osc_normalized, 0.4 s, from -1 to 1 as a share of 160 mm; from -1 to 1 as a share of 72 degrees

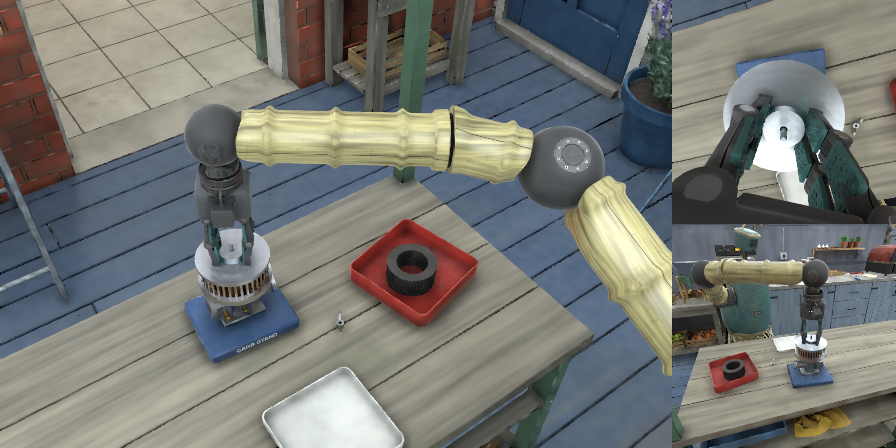R 916 -50 967, 0 1 -100, -72 -70 -1, 37. Base. Camera 277 428 1808, 46 -53 -71, -75 -66 0

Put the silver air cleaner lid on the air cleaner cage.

[0.000, 0.000, -0.007, 0.000, 0.000, 0.000, 0.04, 0.000, 0.000, 0.000]
